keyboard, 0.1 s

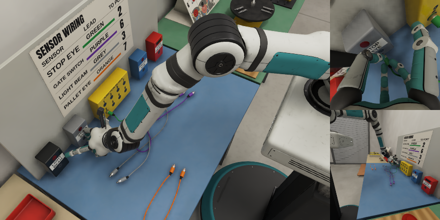R -274 901 499, -61 70 38, 60 72 -37, 16, tips 0 -14 143, 89 -29 145, 13 12 145, -12 12 145, -95 -31 143. Base. Camera 958, -1 82 58, 100 1 0

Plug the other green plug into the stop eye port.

> a1 w1 k1 j1 x15
